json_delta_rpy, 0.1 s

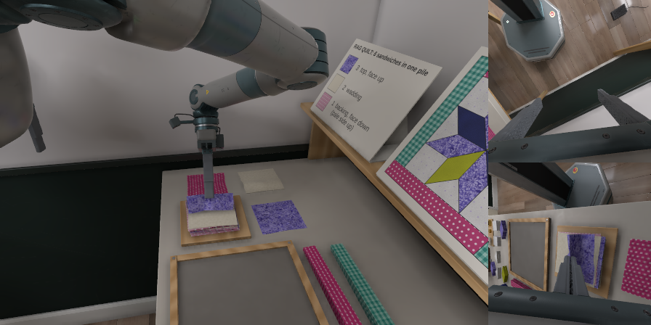R 460 -243 83, -52 -14 -84, 81 21 -54, 2. L 443 277 193, 0 0 -100, 0 100 0, 128. Base. Camera -222 -438 598, 85 13 -51, 15 -99 1

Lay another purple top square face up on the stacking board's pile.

{"right": {"position": {"x": -0.1, "y": 0.1, "z": -0.5}, "rotation": {"roll": -0.2, "pitch": 0.3, "yaw": 0.0}, "grip": 0.03}}
